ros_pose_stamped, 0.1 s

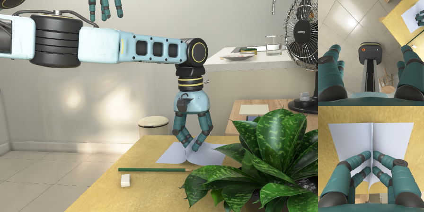R 629 -307 28, 0 0 -100, -66 75 0, 0, tips 19 -7 131, 19 9 131, -19 8 131, -19 -7 131. L 547 -6 360, 0 0 -100, 0 -100 0, 112, tips 19 66 131, 19 -66 131, -19 -66 131, -19 66 131. Camera 196 -957 297, 46 86 -21, 87 -48 -8
right_pose: {position: {x: 0.6294, y: -0.3072, z: 0.0276}, orientation: {x: 0.351, y: -0.937, z: 0.001, w: 0.000}}
right_gripper: {position: 0.0000}
right_thumb: {thumb_x: 0.0186, thumb_y: -0.0066, thumb_z: 0.1314}
right_index: {index_x: 0.0186, index_y: 0.0086, index_z: 0.1313}
right_middle: {middle_x: -0.0186, middle_y: 0.0084, middle_z: 0.1315}
right_ring: {ring_x: -0.0186, ring_y: -0.0068, ring_z: 0.1315}
left_pose: {position: {x: 0.5474, y: -0.0064, z: 0.3597}, orientation: {x: -1.000, y: 0.000, z: 0.001, w: 0.001}}
left_gripper: {position: 0.1117}
left_thumb: {thumb_x: 0.0186, thumb_y: 0.0661, thumb_z: 0.1310}
left_index: {index_x: 0.0186, index_y: -0.0661, index_z: 0.1310}
left_middle: {middle_x: -0.0186, middle_y: -0.0661, middle_z: 0.1310}
left_ring: {ring_x: -0.0186, ring_y: 0.0661, ring_z: 0.1310}

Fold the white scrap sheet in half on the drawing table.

right_pose: {position: {x: 0.6289, y: -0.3067, z: 0.0585}, orientation: {x: 0.351, y: -0.936, z: 0.001, w: 0.000}}
right_thumb: {thumb_x: 0.0187, thumb_y: 0.0082, thumb_z: 0.1243}
right_index: {index_x: 0.0186, index_y: -0.0132, index_z: 0.1204}
right_middle: {middle_x: -0.0186, middle_y: -0.0123, middle_z: 0.1208}
right_ring: {ring_x: -0.0186, ring_y: 0.0138, ring_z: 0.1208}
left_pose: {position: {x: 0.5469, y: -0.0063, z: 0.3601}, orientation: {x: -1.000, y: 0.000, z: -0.001, w: 0.000}}
